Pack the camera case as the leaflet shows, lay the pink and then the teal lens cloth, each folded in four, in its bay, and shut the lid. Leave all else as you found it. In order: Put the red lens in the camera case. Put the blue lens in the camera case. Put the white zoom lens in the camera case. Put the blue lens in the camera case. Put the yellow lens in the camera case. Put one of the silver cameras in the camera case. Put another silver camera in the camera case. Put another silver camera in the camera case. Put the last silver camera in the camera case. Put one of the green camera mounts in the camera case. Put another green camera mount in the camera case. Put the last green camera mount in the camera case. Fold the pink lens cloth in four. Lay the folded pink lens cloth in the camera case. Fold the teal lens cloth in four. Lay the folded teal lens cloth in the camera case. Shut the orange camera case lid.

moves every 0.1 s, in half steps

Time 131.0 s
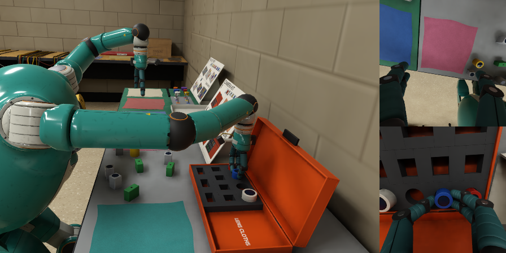C520 R548616472500600500487500599026t500478645i512522646m488521647e495563419 L451570567500600500526500404126t500575645i512426647m488426647e389533601

hold
R500500500
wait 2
Rt500505499i500496500m500496499
Rt500501500i500499500m500499500
Rt500499500i500501500m500501500
Rt500498500i500502500m500502500
Rt500497500i500504500m500504500
Rt500495500i500505500m500506500
hold
Ri500502500
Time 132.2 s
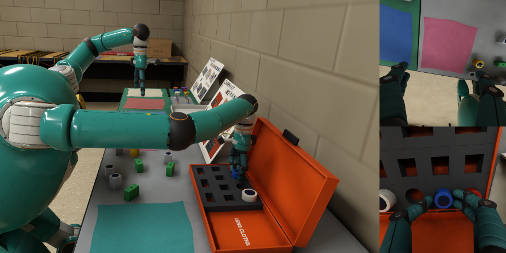C520 R548616472500600500487500599038t500472646i512528647m488527647e495563419 L451570567500600500526500404126t500575645i512426647m488426647e389533601

hold
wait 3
R500496500t500495500i500504500m500504500
R500490500t500491500i500508500m500508500
R500482500
R500476500
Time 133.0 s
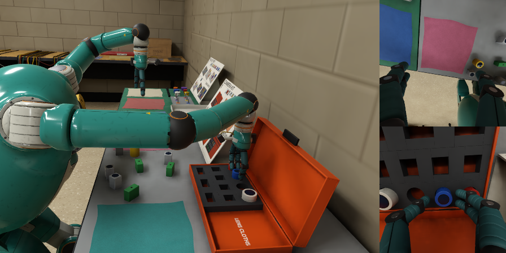C520 R548614472500600500487501599052t500465646i512534647m488534647e495562419 L451570567500600500526500404126t500575645i512426647m488426647e389533601

R500468500
R497464501
R490464504
R478470511
R462480519500498500500
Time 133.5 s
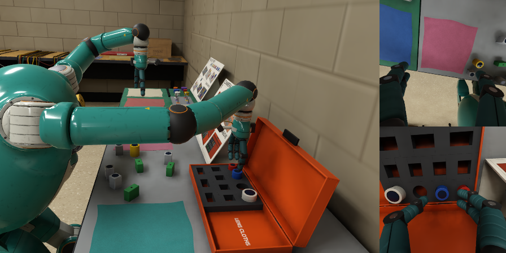C520 R545605473500600500487500599056t500463646i512536647m488536647e496558418 L451570567500600500526500404126t500575645i512426647m488426647e389533601

R446490526
R436496530500498500500
R433498533499496502500
R433500533499496502500e499504497
R430502534
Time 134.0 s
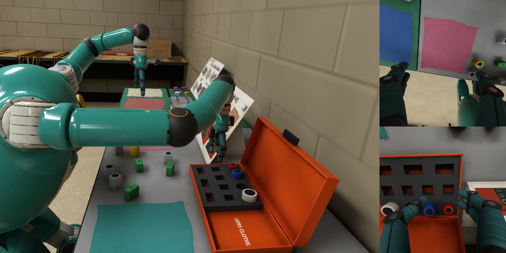C520 R528604482501600499484501599056t500463646i512536647m488536647e496559416 L451570567500600500526500404126t500575645i512426647m488426647e389533601

R431500533501496503500
R433500533
R433500533500496500500
R430500534500496500500
R431498533e498498521
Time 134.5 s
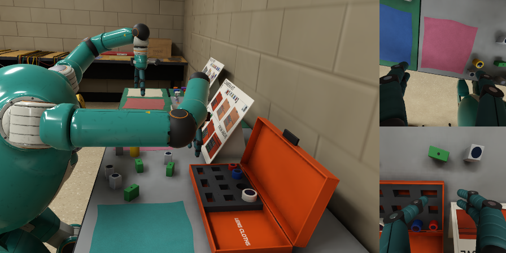C520 R509604491501600500481500598056t500463646i512536647m488536647e495561419 L451570567499600500526500404126t500575645i512426647m488426647e389533601

R431500533499498502500e497496525
R433500533500496500500e496494526
R432500535e496480526
R433500533501496503500e495480528
R431498533499496502500
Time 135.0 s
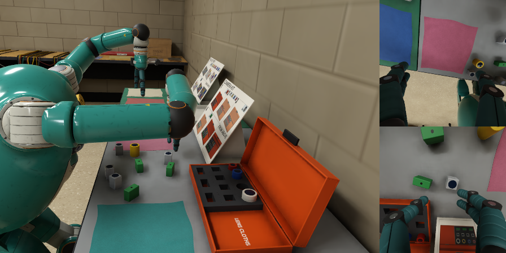C520 R490604500500600500478500598056t500463646i512536647m488536647e494557427 L451571567499600500526500404126t500575645i512426647m488426647e389534601

R431498533500496500500
R430500534
R432500535502498501500
R433500533500496500500
R433500531499496502500
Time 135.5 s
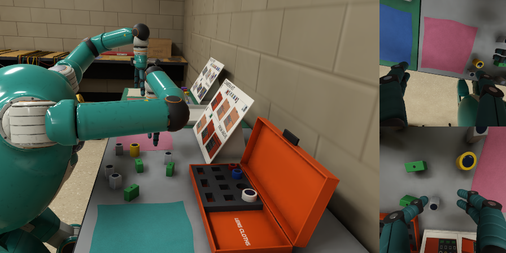C520 R471604510501600500475500597056t500463646i512536647m488536647e491557439 L451570567499600500526500404126t500575645i512426647m488426647e389534601

R435500532
R442498531502498501500
R449500525
R458502520500498500500
R465504516
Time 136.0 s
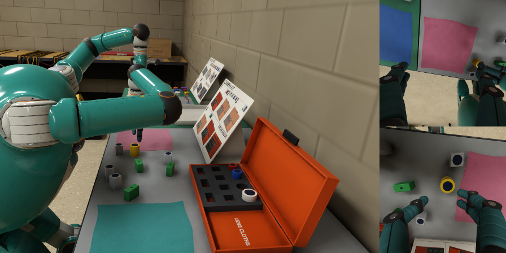C520 R455604517500600500473500596056t500463646i512536647m488536647e486557450 L451570567499600500526500404126t500575645i512426647m488426647e389534601

R478508511500498500500
R491514505
R497516501
R500512500
R500506500
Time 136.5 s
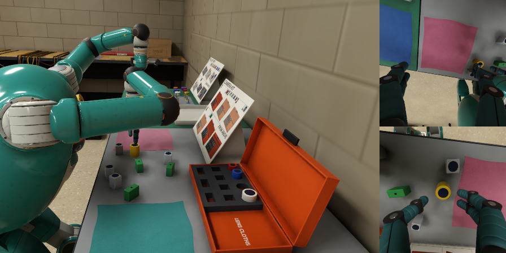C520 R452607519500600500472500596056t500463646i512536647m488536647e485559452 L451570567500600500526500404126t500575645i512426647m488426647e389534601

hold
hold
R500508500
R500514500
R500520500
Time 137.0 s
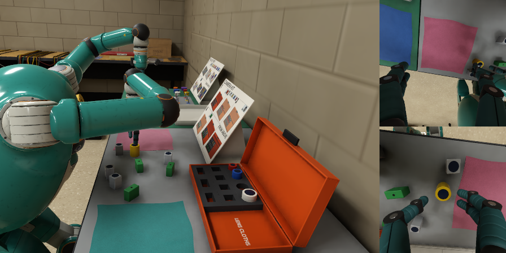C520 R452609519500600500472500596056t500463646i512536647m488536647e485560452 L451570567500600500526500404126t500575645i512426647m488426647e389534601

R500526500
R501528498e501510496
R501528498e501510496
R500522500e501510498
R500516500
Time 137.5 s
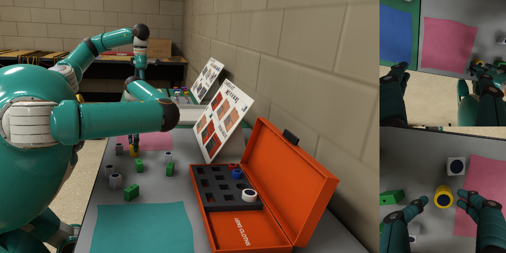C520 R452615519500600500472500596056t500463646i512536647m488536647e485563452 L451570567500600500526500404126t500575645i512426647m488426647e389534601

R500508500
hold
hold
hold
Rt500505500i500495500m500495500
hold
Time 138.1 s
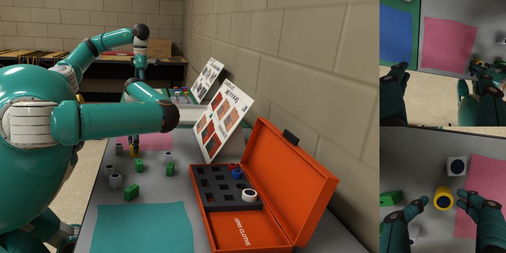C520 R452617519500600500472500596055t500463646i512535647m488535647e485564452 L451570567500600500526500404126t500575645i512426647m488426647e389534601

Rt500505500i500495500m500495500
Rt500506500i500495500m500495500
Rt500506500i500495500m500495500
Rt500506500i500495500m500494500
Rt500506500i500495500m500494500
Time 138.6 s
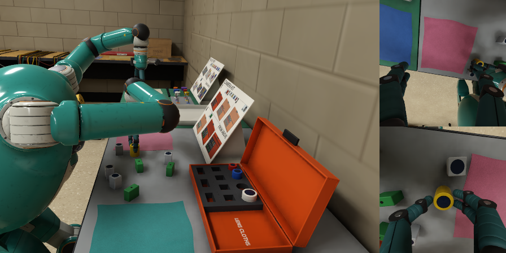C520 R452617519500600500472500596037t500473646i512527647m488526647e485564452 L451570567500600500526500404126t500575645i512426647m488426647e389534601

Rt500506500i500495500m500494500
Rt500506500i500495500m500494500
Rt500501500i500495500m500500499
Rt500504499i500498500m500497499
Rt500507497i500496498m500494498
Rt500509497i500495498m500493498
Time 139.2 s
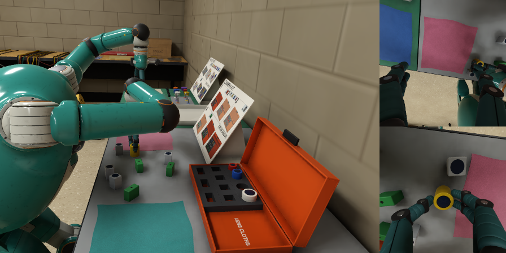C520 R452617519500600500472500596032t500475646i512524647m488525647e485564452 L451570567500600500526500404126t500575645i512426647m488426647e389534601

Rt500507498i500496499m500494499
Ri500496499
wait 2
R500498500
R500496500
R502492501
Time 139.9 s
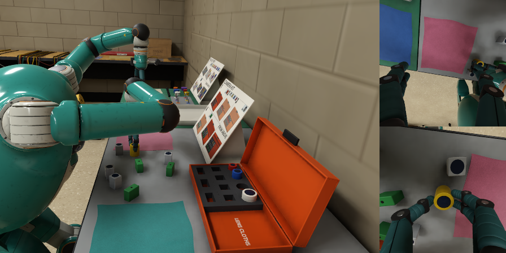C520 R452616519500600500472500596031t500476646i512524647m488524647e485564452 L451570567500600500526500404126t500575645i512426647m488426647e389534601

R502492501
R500492500
R500494500
R500496500
Rt500507498i500495499m500493498
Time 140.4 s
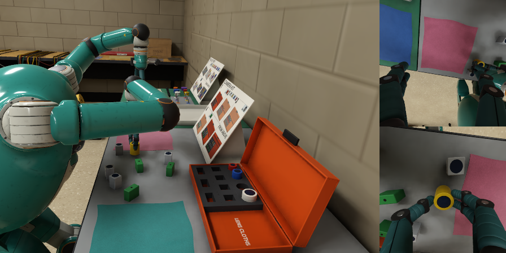C520 R452615519500600500472500596031t500476646i512524647m488524647e485563452 L451570567500600500526500404126t500575645i512426647m488426647e389534601

Rt500508498
Rt500509497i500494498m500492498
hold
R500494500
R500490500
